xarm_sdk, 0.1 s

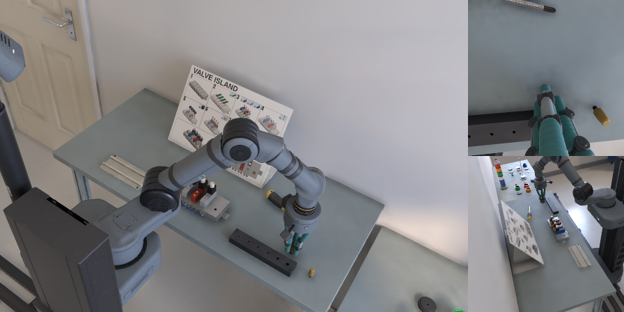R 418 -370 890, 0 0 -100, 65 -76 0, 15. Base. Camera -434 -607 2087, 63 35 -69, 55 -83 7
arm.set_servo_cartesian([417.9, -369.8, 890.1, -180.0, 0.2, 40.3])
arm.set_gripper_position(98)
base.move(0.0, 0.0, 0.0)

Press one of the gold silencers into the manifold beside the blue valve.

arm.set_gripper_position(0)
base.move(0.0, -0.1, 0.0)
